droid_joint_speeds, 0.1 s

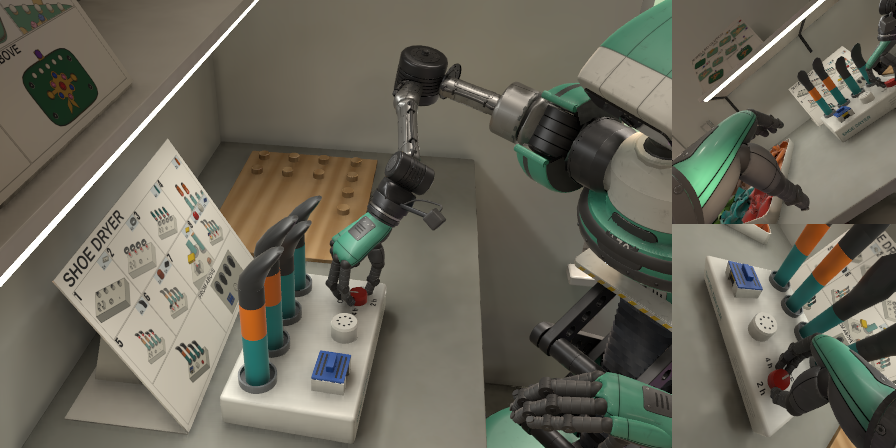R joints 133 66 -117 125 65 -66 68, 526 -211 73, -3 0 -100, 100 -4 -3, 24, tips 15 27 124, 24 66 125, 7 66 125, -10 43 56, -22 42 50. L joints 34 46 12 114 93 -67 -28, 553 246 201, 41 -46 -79, -52 59 -62, 96, tips 15 12 123, 21 -106 124, 4 -106 125, -13 -107 122, -28 -104 102. Torso joints 137. Base. Camera 1035 565 806, -43 -72 -54, -86 51 1

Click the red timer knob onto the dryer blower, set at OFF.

[0.01, -0.03, 0.03, -0.01, 0.03, -0.02, 0.00, 0.90, 0.000, 0.000, 0.000, 0.000, 0.000, 0.000, 0.000, 0.000, 0.000, 0.000, 0.000, 0.000, 0.000, 0.000, 0.000, -0.01, 0.00, 0.01, 0.00, 0.01, 0.00, -0.01, 0.00, 0.000, 0.000, 0.000, 0.000, 0.000, 0.000, 0.000, 0.000, 0.000, 0.000, 0.000, 0.000, 0.000, 0.000, 0.000, 0.001, 0.000, 0.000, 0.00]
